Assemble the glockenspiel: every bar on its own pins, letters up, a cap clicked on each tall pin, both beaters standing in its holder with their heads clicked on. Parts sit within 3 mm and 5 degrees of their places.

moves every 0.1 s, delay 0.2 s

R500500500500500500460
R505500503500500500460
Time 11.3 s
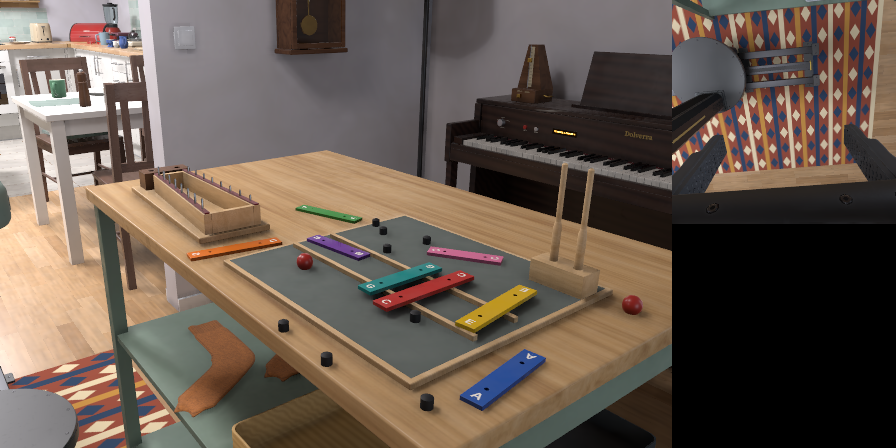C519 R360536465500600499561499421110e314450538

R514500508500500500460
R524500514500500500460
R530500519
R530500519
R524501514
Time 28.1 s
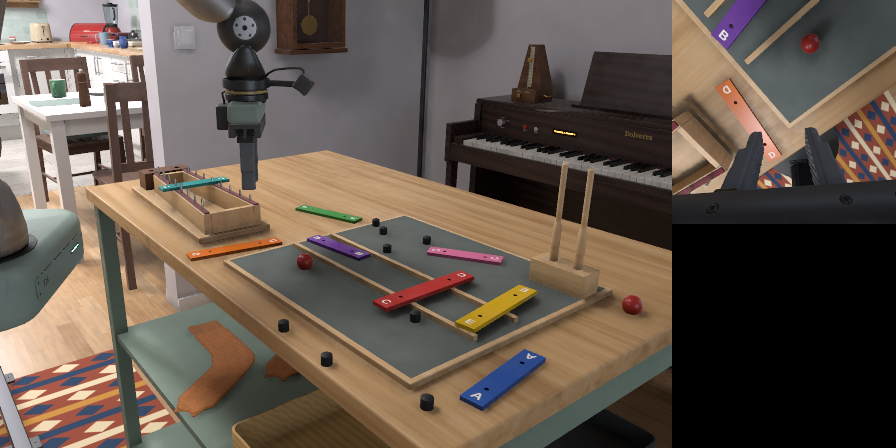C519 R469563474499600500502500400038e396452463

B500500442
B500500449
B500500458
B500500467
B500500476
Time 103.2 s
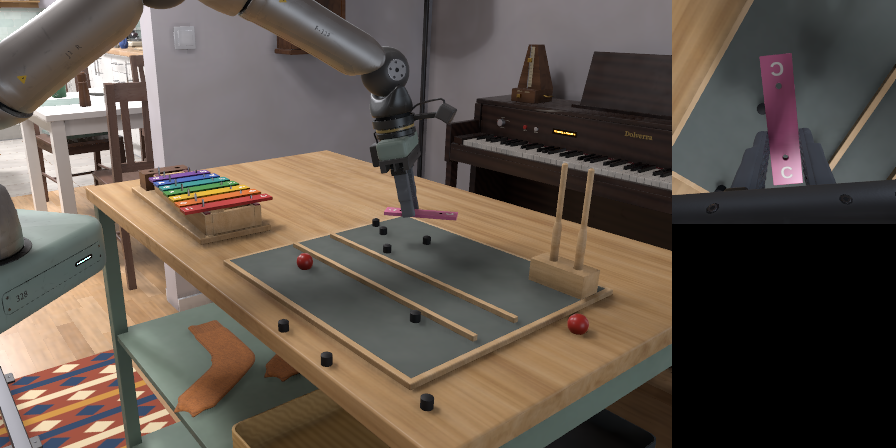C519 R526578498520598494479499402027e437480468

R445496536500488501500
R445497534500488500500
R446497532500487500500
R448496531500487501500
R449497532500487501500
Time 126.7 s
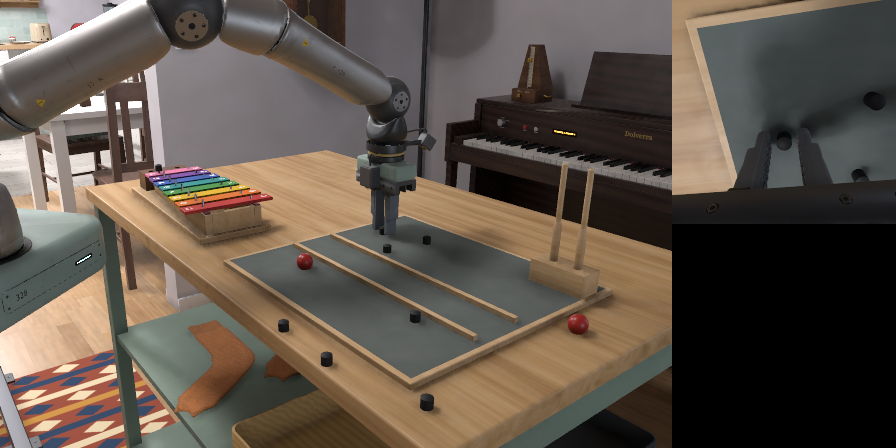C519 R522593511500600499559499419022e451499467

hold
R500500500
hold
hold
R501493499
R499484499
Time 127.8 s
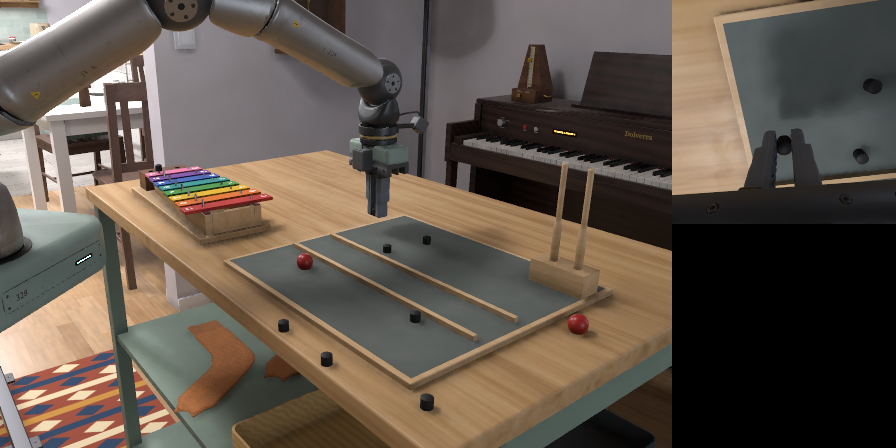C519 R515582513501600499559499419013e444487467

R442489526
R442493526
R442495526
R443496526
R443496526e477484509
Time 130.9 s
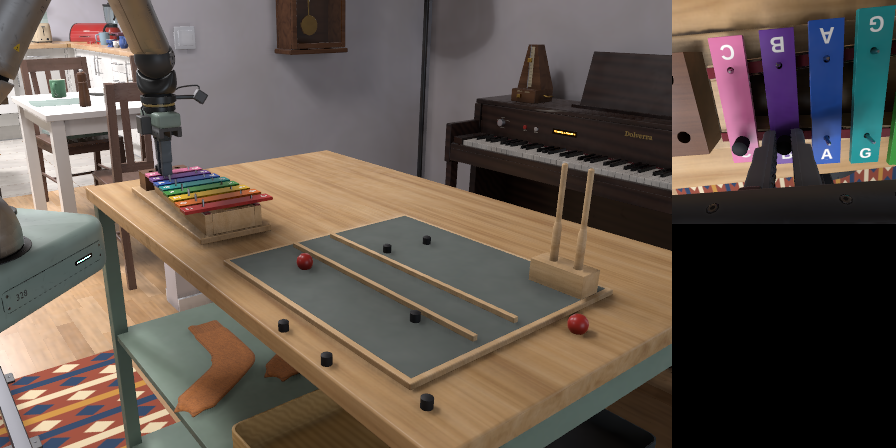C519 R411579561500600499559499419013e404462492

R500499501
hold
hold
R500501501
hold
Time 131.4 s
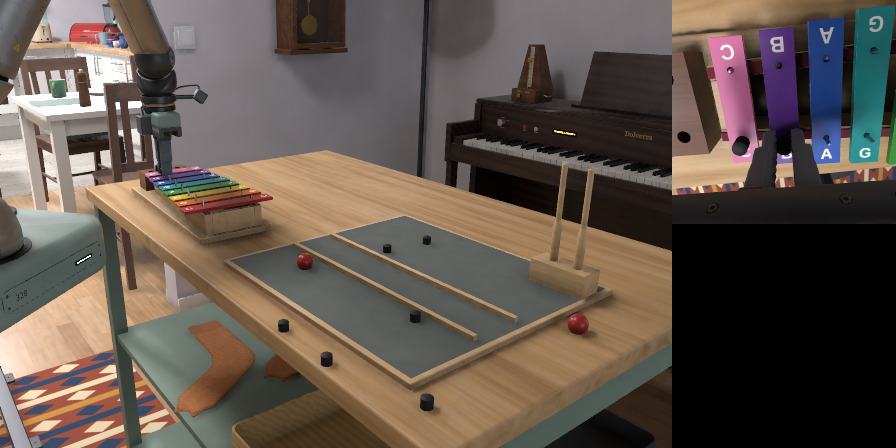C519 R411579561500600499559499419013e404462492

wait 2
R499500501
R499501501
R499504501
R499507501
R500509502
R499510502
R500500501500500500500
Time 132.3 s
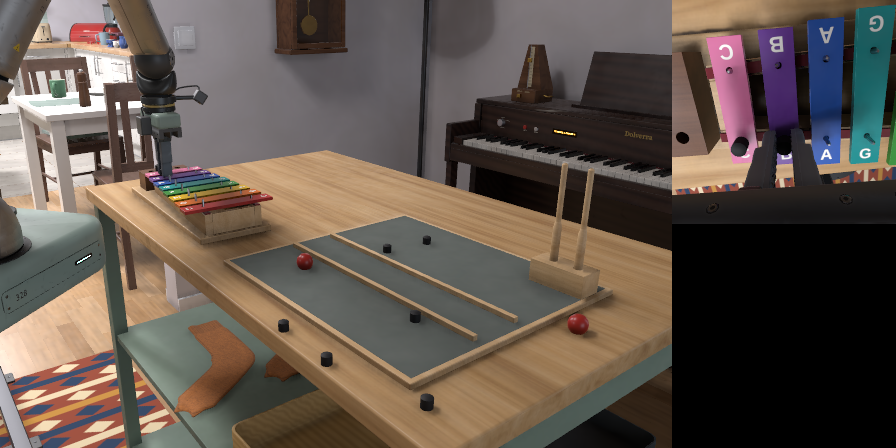C519 R411579561500600499559499419013e404462493

hold
hold
hold
hold
hold
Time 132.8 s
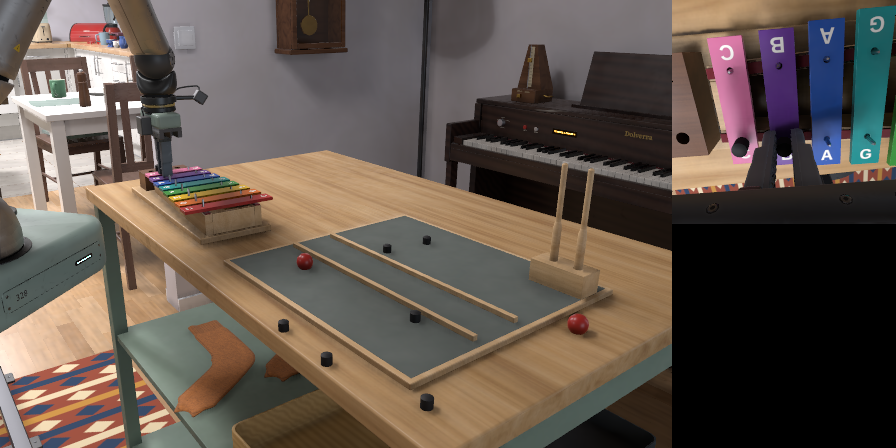C519 R411580561500600499559499419013e404462492

R499500501500500500515
R499500501501500500511
hold
hold
hold
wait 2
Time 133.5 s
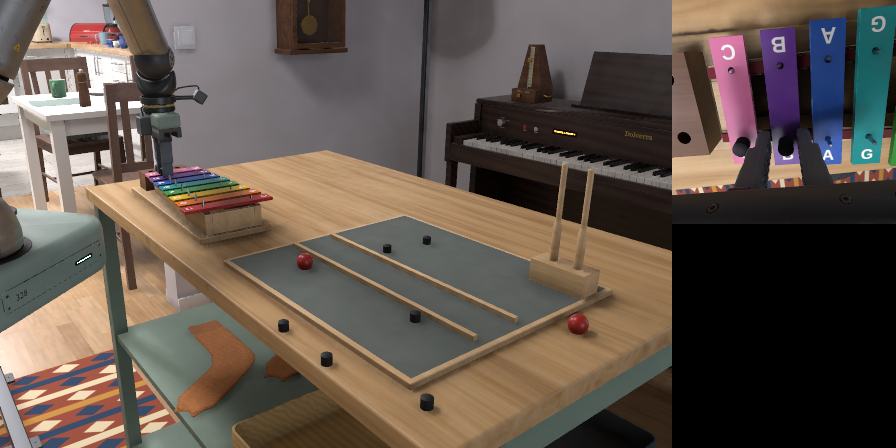C519 R410579561500600499559499419024e403462492

R499494499
R499488497
R499486498
R499489499
R499494500
R499498500
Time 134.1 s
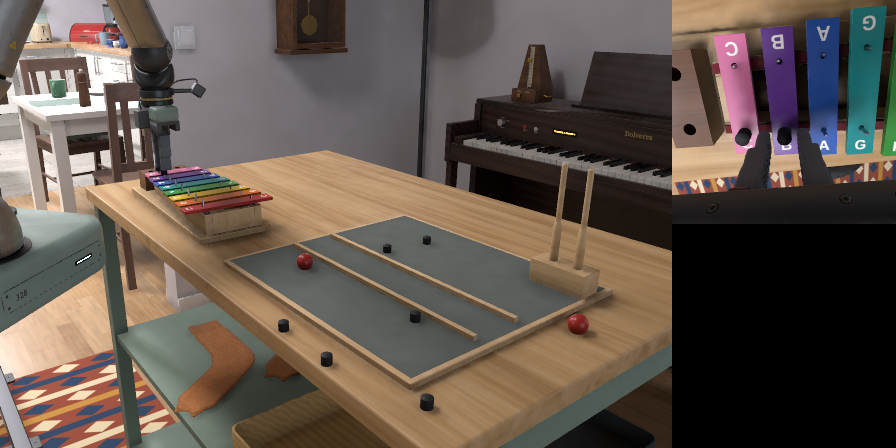C519 R410575560500600500559499419024e401460489

hold
R500500500499500500483
hold
hold
hold
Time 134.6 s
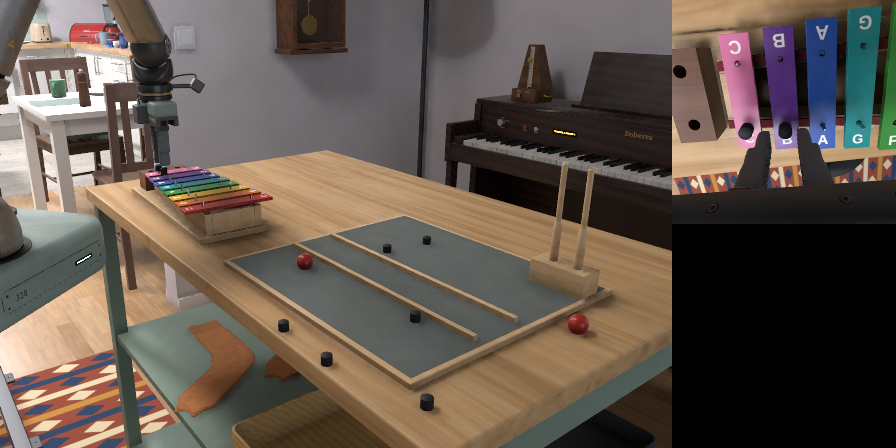C519 R410574560500600499559499419007e401460489

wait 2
R500501500501500500495
R501502501
R501503501
R500505501
R499505500
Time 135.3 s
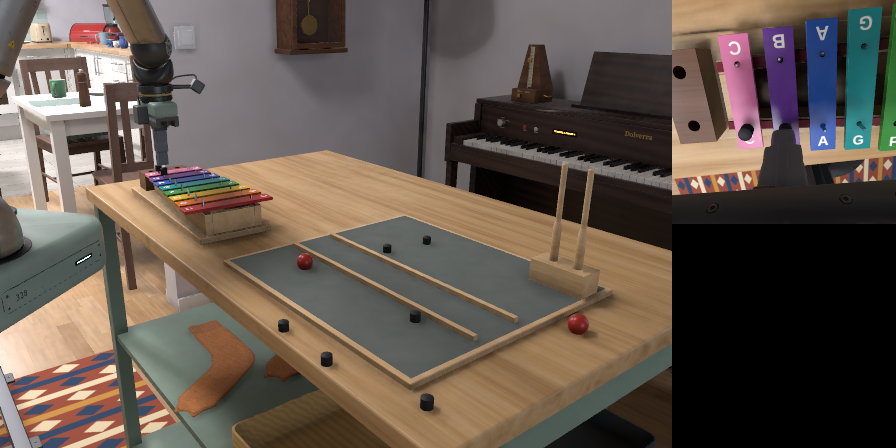C519 R410574560500600500559500419000e401460490

R500505500
R500506500
R500508500
R500509500
R500500501
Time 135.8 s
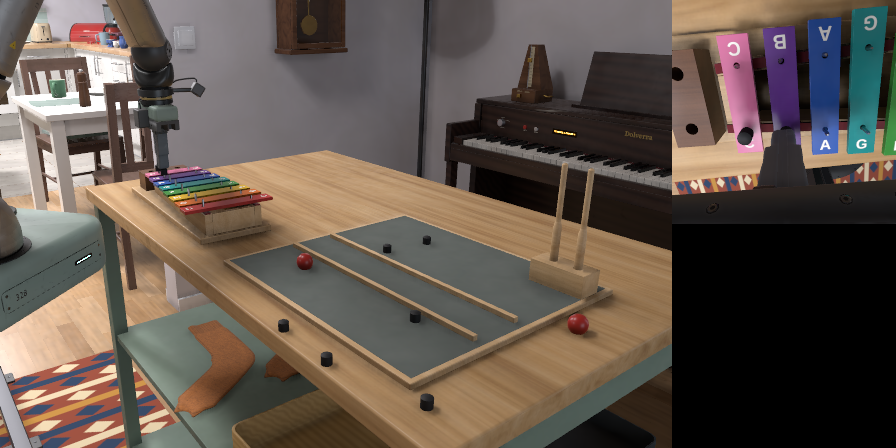C519 R410576561501600500559499419000e402460491

R500500500
R500501500
hold
hold
hold
R500500500500500500524
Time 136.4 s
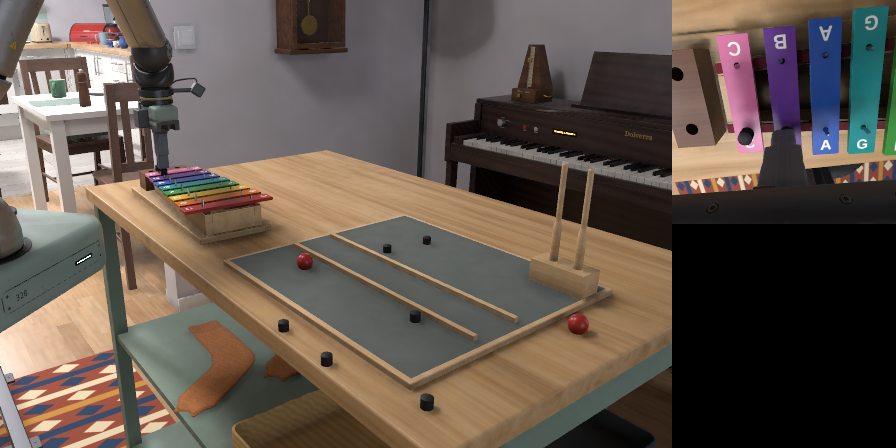C519 R410576561500600499559499419000e402461490

R500496500
R503491499
R515487493
R529487486
R542494479
R552501474
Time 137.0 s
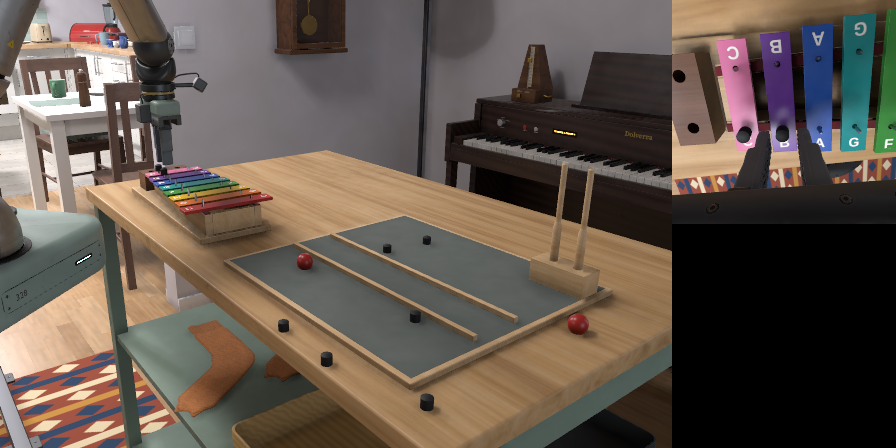C519 R414572559500600499559499419024e402459486

R557505472
R557506472
R557508472
R560509472
R559509471
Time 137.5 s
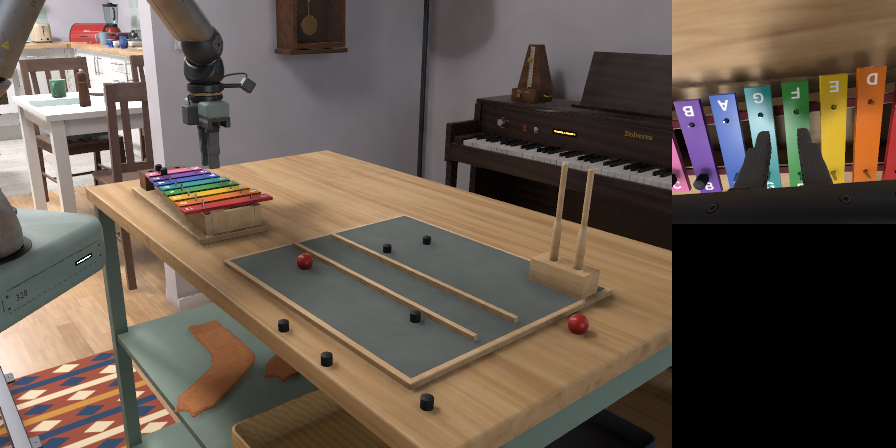C519 R444573544500600500559500419024e412462478

R558509469
R557507469e528517485
R557507471
R557509472
R557510473
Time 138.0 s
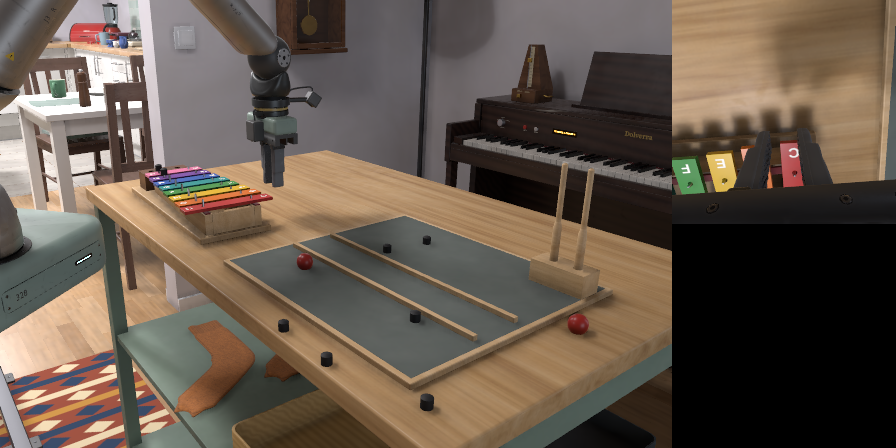C519 R477577528500600499559500419024e428471471

R559509473
R559506471
R555505472
R553505472
R554506473
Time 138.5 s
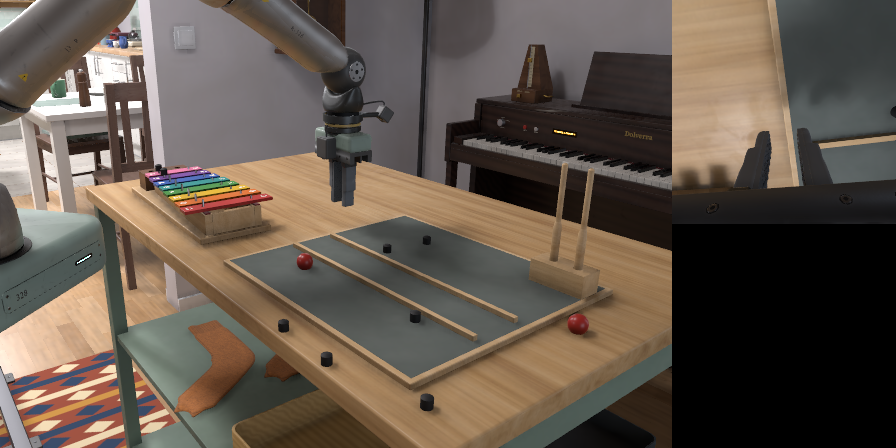C519 R510582513500600499559500419024e443486466

R553506474
R544506480
R531504487
R517502494
hold
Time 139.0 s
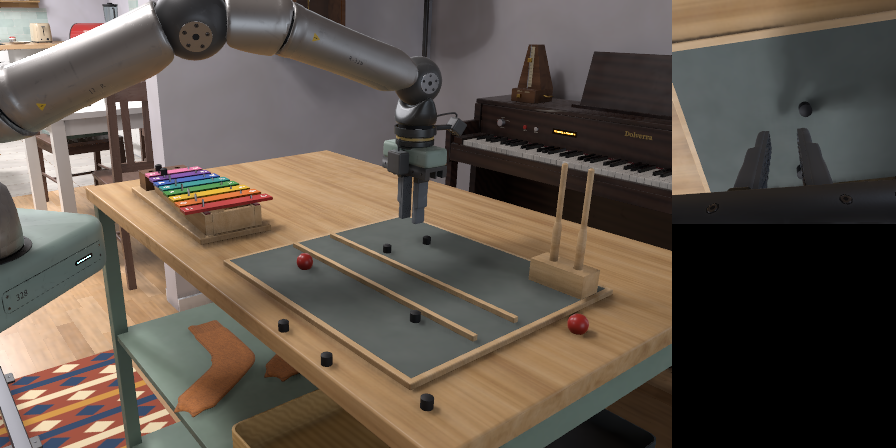C519 R537585500500600500559500419024e455508467

hold
hold
R501508500499500500500
R502515499
R502517499
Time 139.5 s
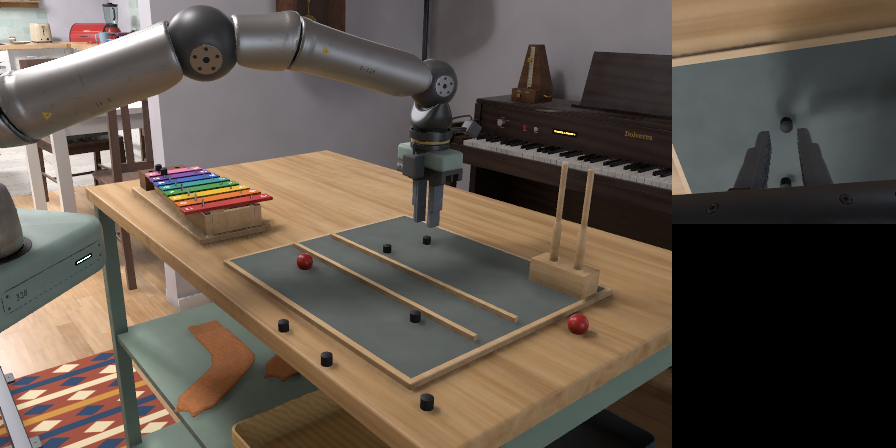C519 R539585499500600499559499419024e456511468

R501515499
R501511500
R501506501500500500476
R501503501
hold
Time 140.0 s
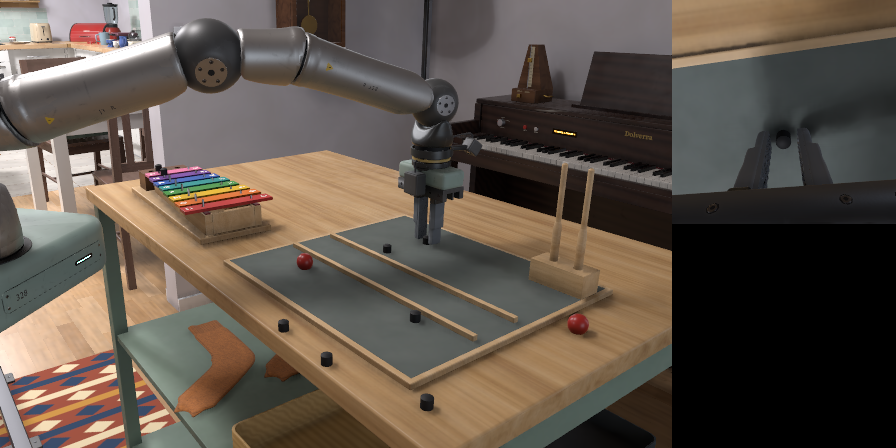C519 R540593498500600499559499419023e457515468

hold
hold
hold
R500494500
R498487502
R486480506
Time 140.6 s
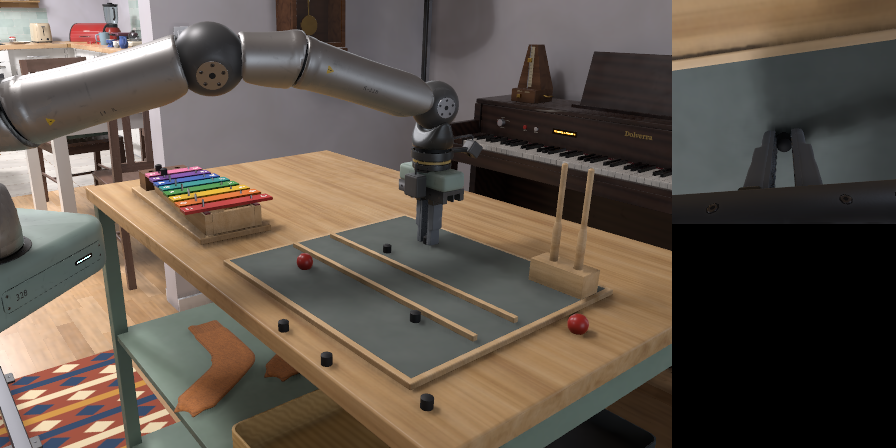C519 R540593499500600499559499419013e457514468

R472479510e485459489
R457482515
R448488521
R444491524
R444492525
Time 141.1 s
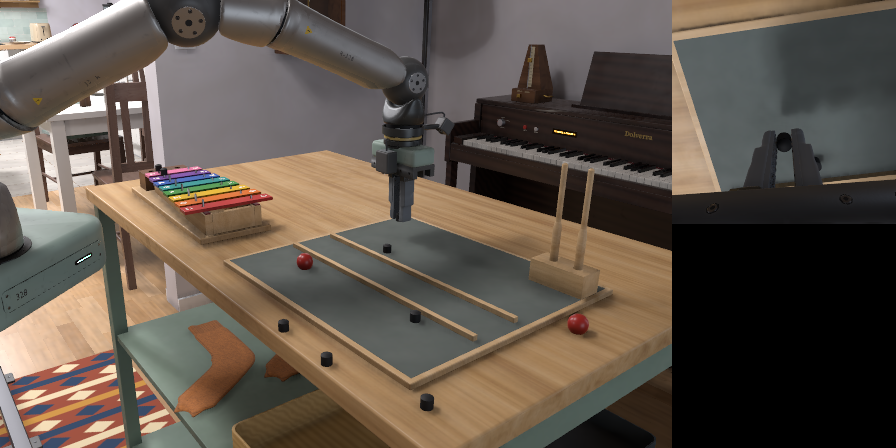C519 R522583505501600499559498419013e448493465

R444493527
R444493528
R444494527
R443495525
R442494526
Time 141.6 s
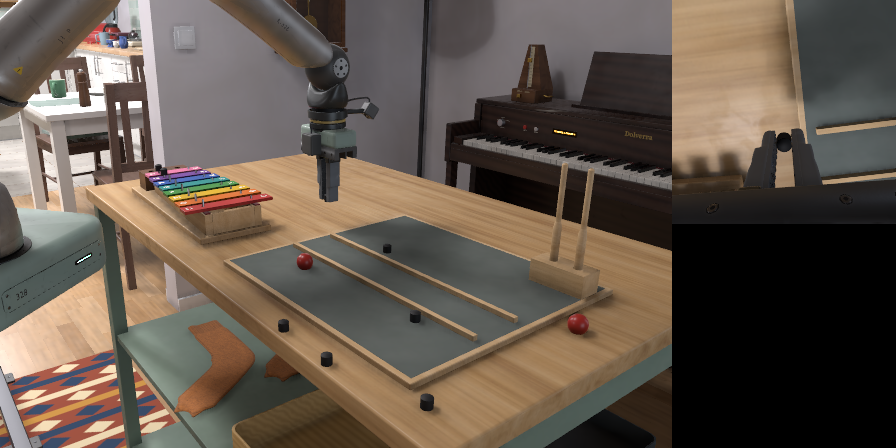C519 R491579520501600499559498419013e432474469

R442492527e474481508
R443492526
R444494525
R443495524
R443495523
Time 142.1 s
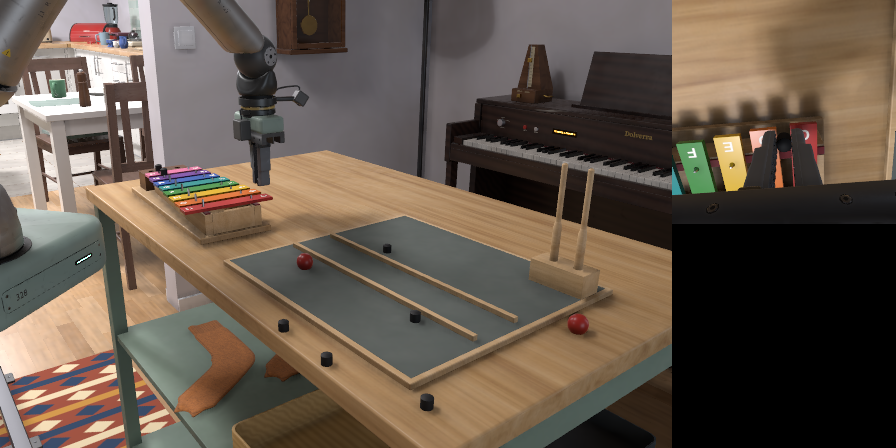C519 R458576534501600499559499419013e417463474

R444494522
R446495522
R447497523
R450500522
R463505517
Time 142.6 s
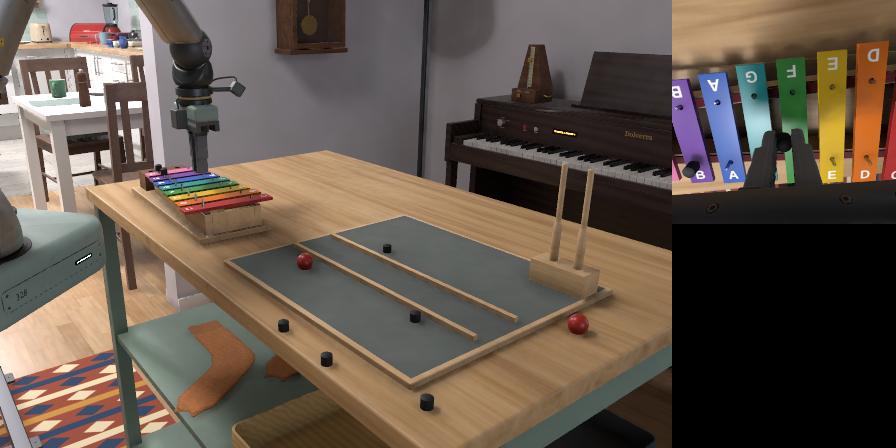C519 R427573546500600498559499419013e403458480

R477508511
R490506505
R497502502501500500500
R500500500
hold
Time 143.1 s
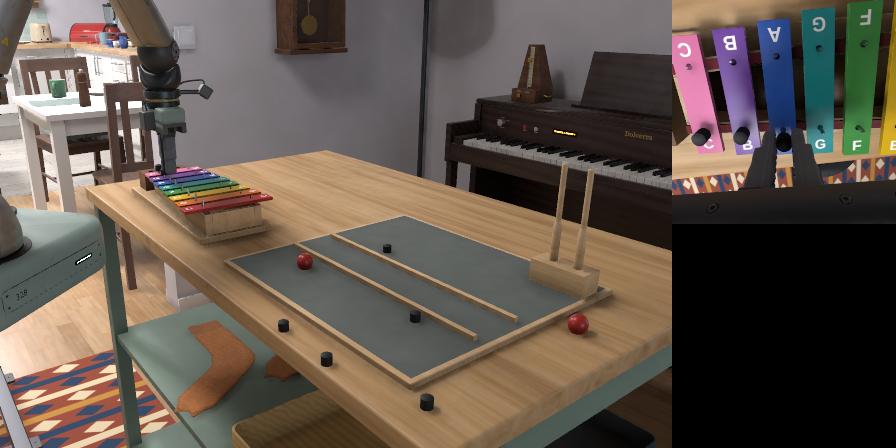C519 R415576551500600499559499419013e401458485

hold
R500500501
hold
R500503501
R500505500
R500505500
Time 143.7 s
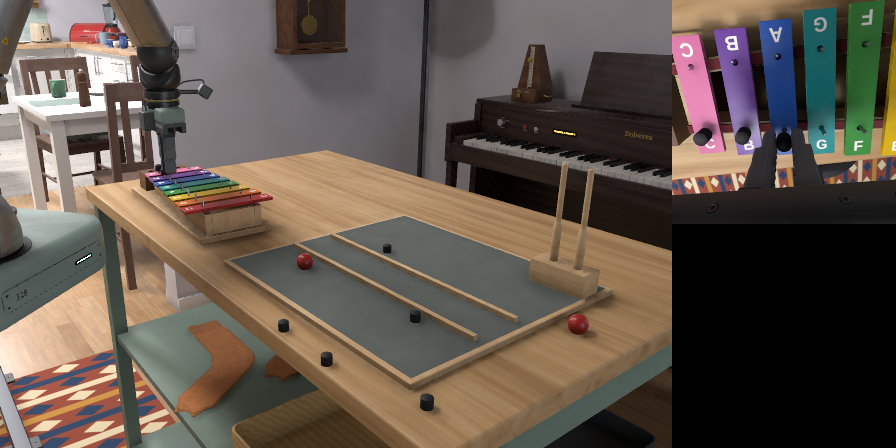C519 R415576552500600499559499419013e401458485

R500504500
R500505500
R500505500
R500505500
R500506500
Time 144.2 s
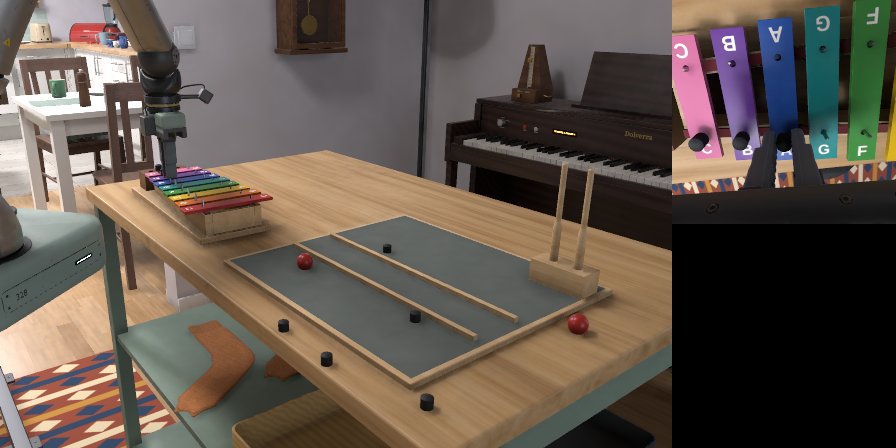C519 R415578552500600499559499419013e402459486

R500500500
hold
hold
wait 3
R500500500500500500514
R500500500500500500509
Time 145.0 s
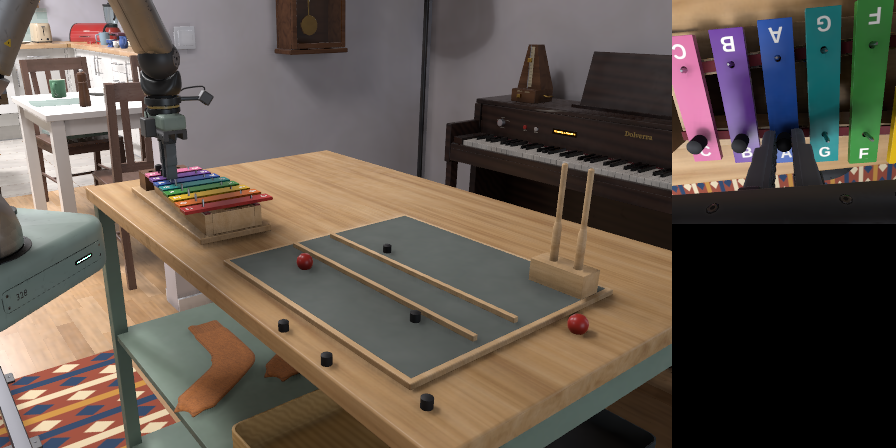C519 R415579552500600499559499419013e402459486

R500499500
R500493500
R501485501
R512482494
R526484484
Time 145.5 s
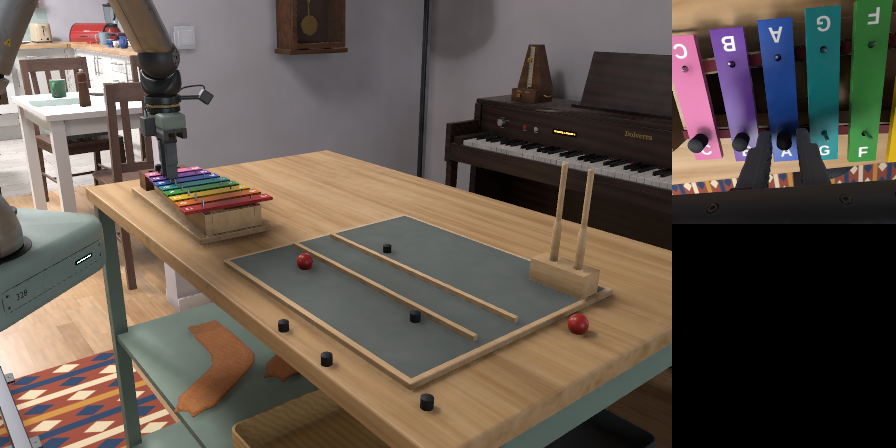C519 R415577552500600499559499419022e401458485

R540491475
R548500471500500500505
R552505469
R552507469
R551507469499500500497
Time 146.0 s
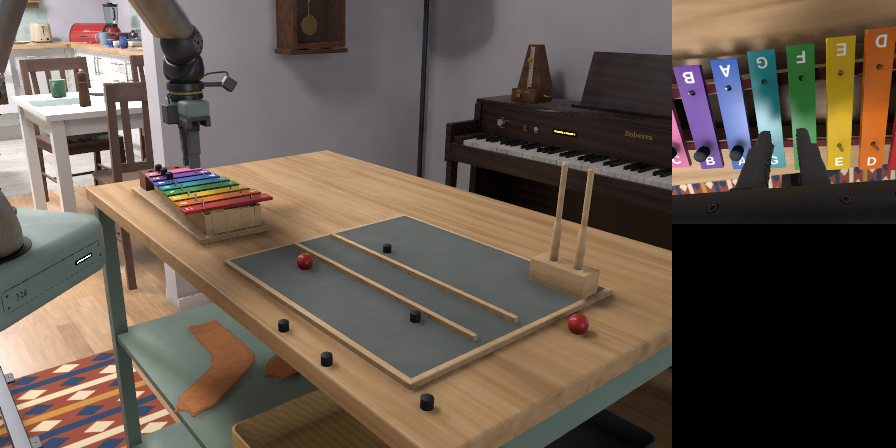C519 R435572541500600500559500419027e405457476

R550506469
R550506468
R551507468
R551509467
R551510466
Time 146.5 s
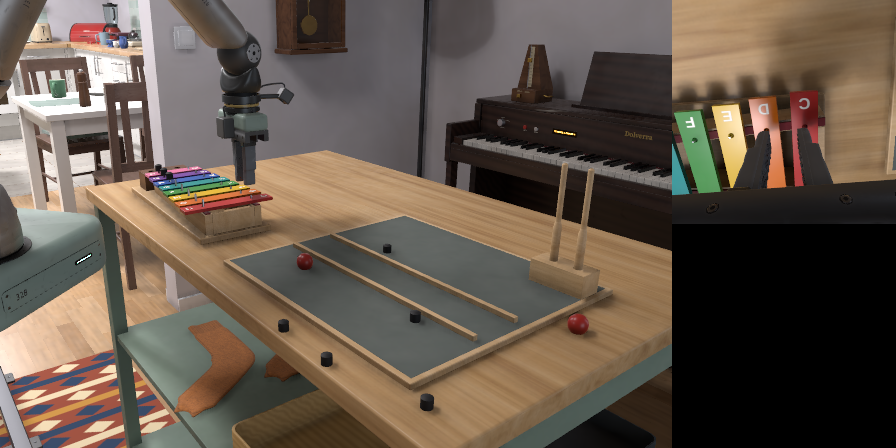C519 R464575523500600499559499419024e417463469

R552509465
R554508466e529521482
R554508467
R552510468
R549508470
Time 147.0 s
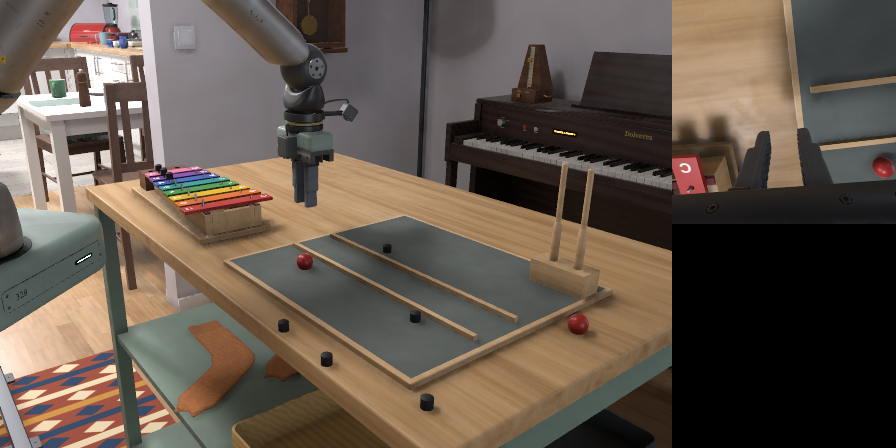C519 R493580505500600499559499419024e433474461

R548505471
R541504477
R531505484
R518503492
R507501497
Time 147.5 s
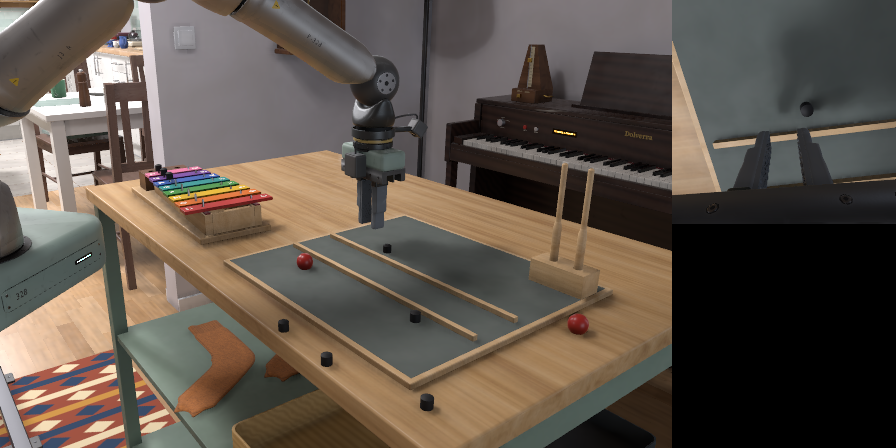C519 R519584490499600499559499419024e445488456

hold
hold
R500509501501500500500
R500517501
R499520500
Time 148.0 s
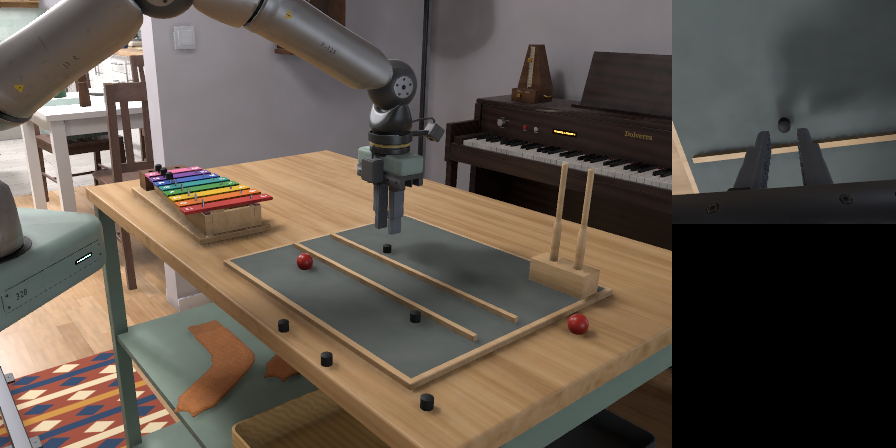C519 R522585488500600499559499419024e446490456

R499516501
R500511500
R500507499500500499476
hold
R500500500500500500500
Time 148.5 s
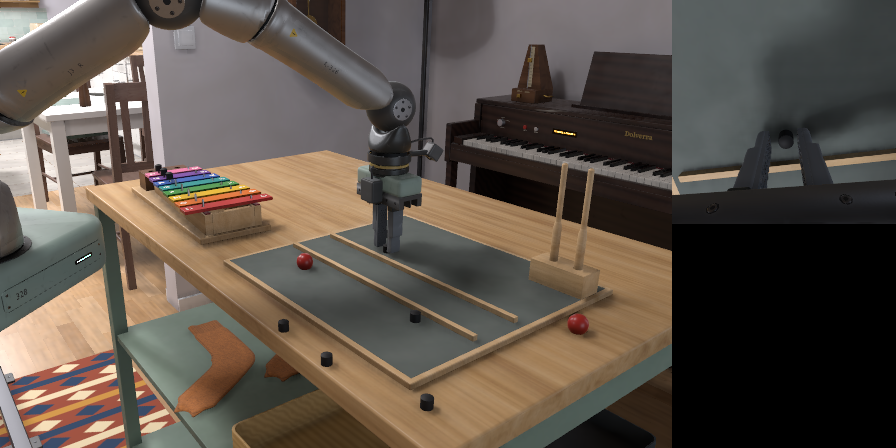C519 R522593488500600500559500419024e448493456

hold
hold
hold
R500494500
R499487501
R492478505
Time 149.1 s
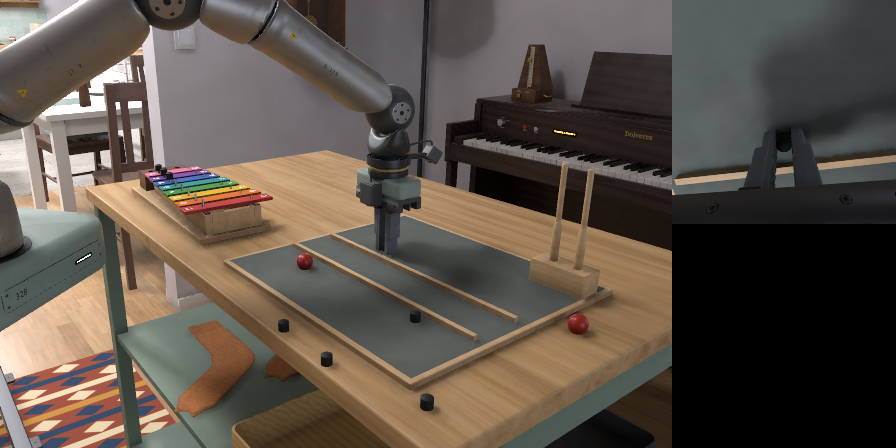C519 R522593488500600500559500419013e448492456

R482472510
R468474517
R457481523
R451486528
R449488530e473474509
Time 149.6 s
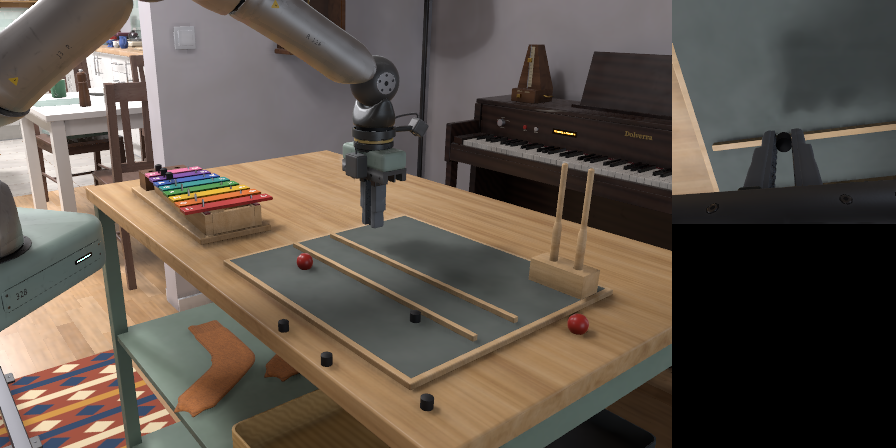C519 R511581494501600500559499419013e438478458

R447492530e473477509
R447494529e474479511
R449495528
R450496528
R450496529
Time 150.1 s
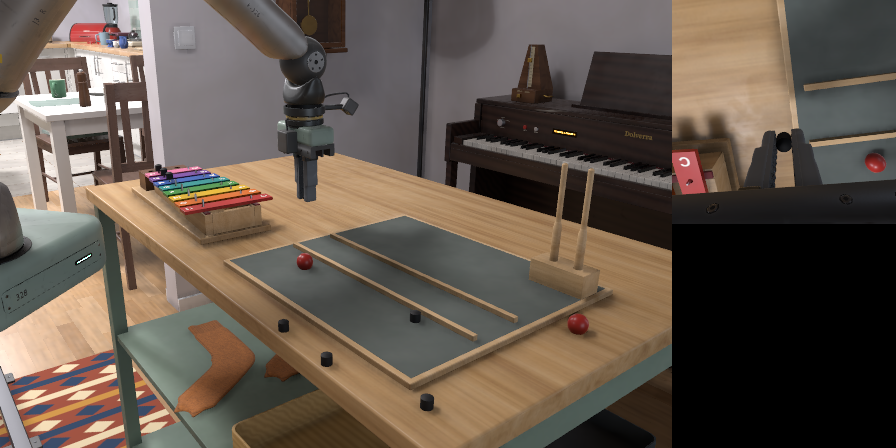C519 R482576510501600500559499419013e422465464

R449496530
R449496530
R448496530
R447496529
R448497528
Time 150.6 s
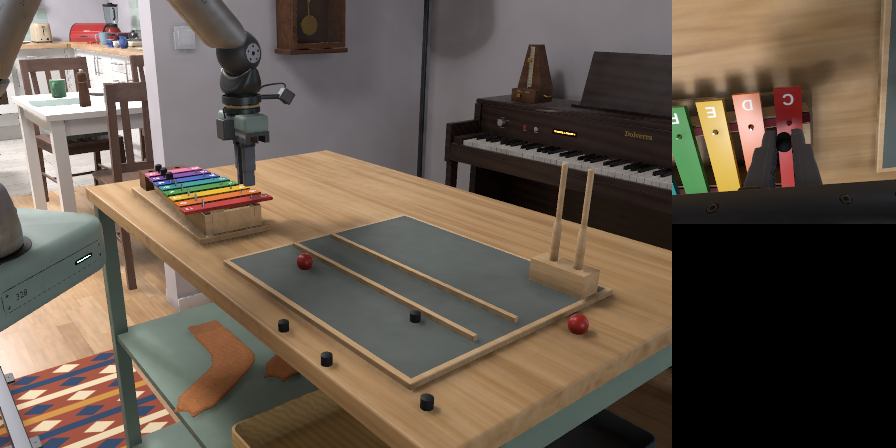C519 R453574526501600500559499419013e408458471

R449497528
R451498527500500501500
R463504520
R477509512
R489507506
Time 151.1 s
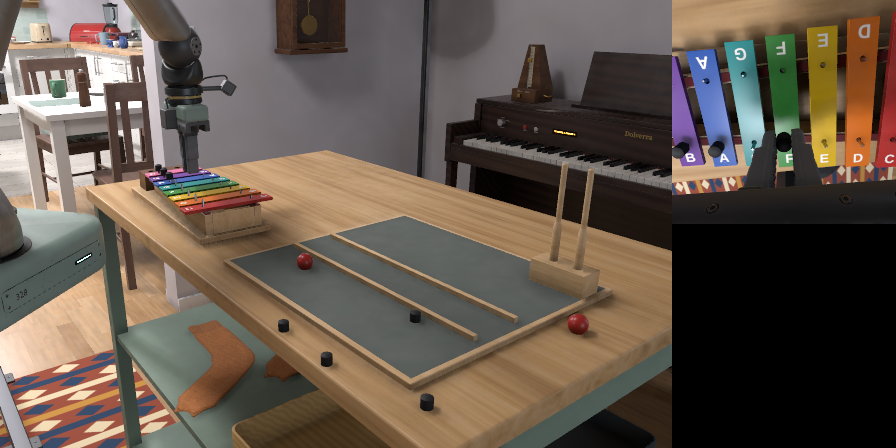C519 R425573541500600499559499419013e399455478

hold
hold
hold
R500501500
R500503499
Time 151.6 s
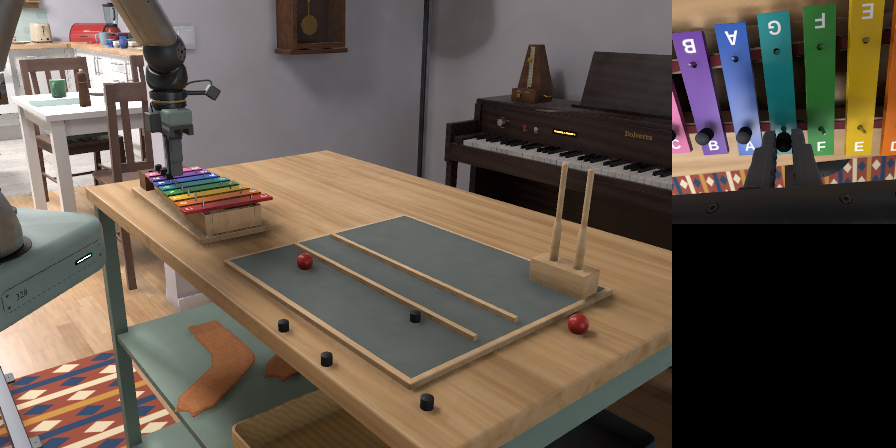C519 R421575543500600499559500419013e399456479

R499505498
R499505498
R499504499
R499505500
R499506500
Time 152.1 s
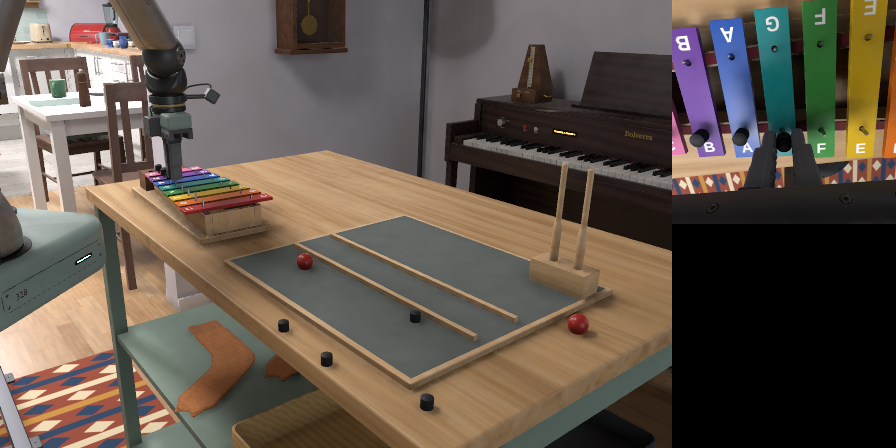C519 R420577543500600499559500419013e400456480

R500506500
R500506500
R499506500
R499506500
R499506499
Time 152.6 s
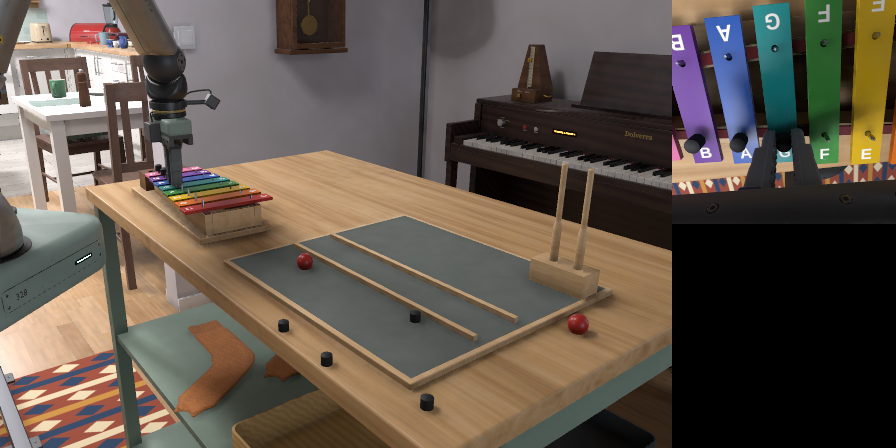C519 R420580543500600500559500419013e401457482

R500500500
hold
hold
hold
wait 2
R500500499500500500515
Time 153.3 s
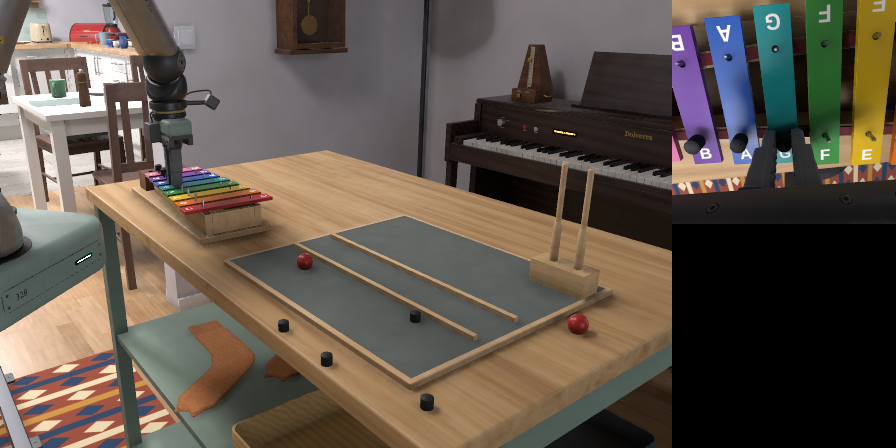C519 R420580543500600499559500419013e402457482

R499500499500500500509
hold
hold
R500496500
R500489499
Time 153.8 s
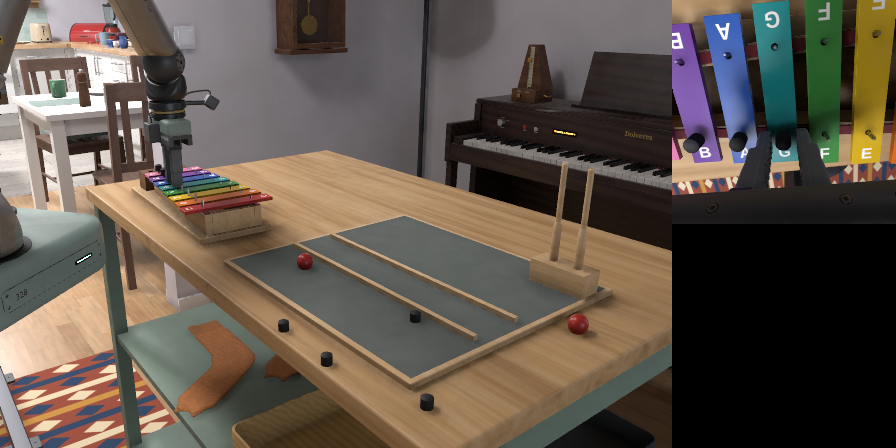C519 R420580543500600499559500419022e401457481

R505483494
R517483483
R530487471500500500505
R539495461
R542501455499500500497
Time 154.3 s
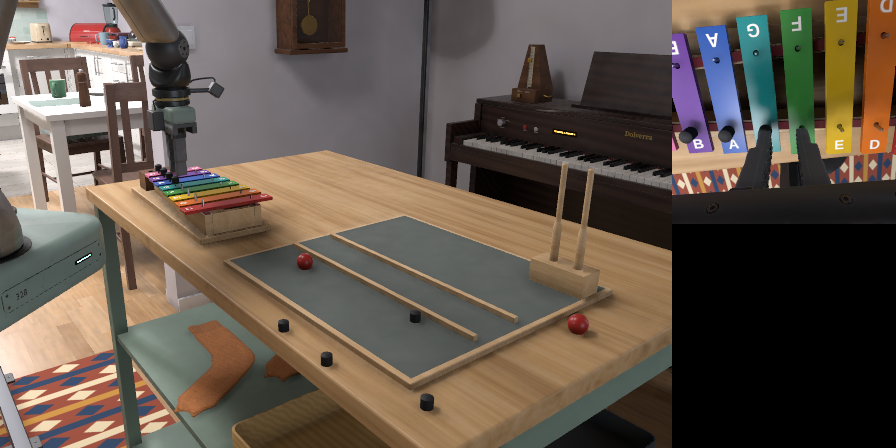C519 R428572535500600500559500419027e397454474

R543504453
R542506454500500500500
R541507454
R540507454
R539507454
